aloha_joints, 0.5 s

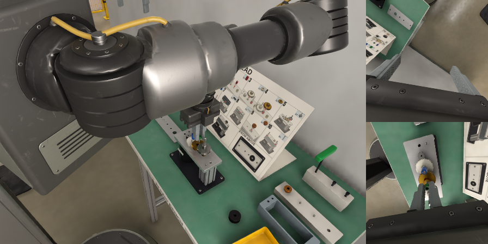R joints 91 30 -118 126 -66 -15 -63, 388 -213 994, 0 0 -100, 91 -41 0, 11. L joints 117 18 -110 81 -84 27 150, 582 188 1256, 0 0 -100, 0 100 0, 110. Torso joints 896. Base. Camera -92 -473 1554, 61 41 -68, 55 -83 0
[2.049, 0.318, -1.915, 1.417, -1.463, 0.475, 2.617, 1.00, 1.596, 0.519, -2.066, 2.201, -1.159, -0.260, -1.103, 0.10, 0.896, 0.000, 0.000, 0.000]

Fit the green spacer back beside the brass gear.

[2.049, 0.318, -1.915, 1.417, -1.463, 0.475, 2.617, 1.00, 1.579, 0.517, -2.070, 2.187, -1.152, -0.274, -1.114, 0.00, 0.896, 0.000, 0.000, 0.000]
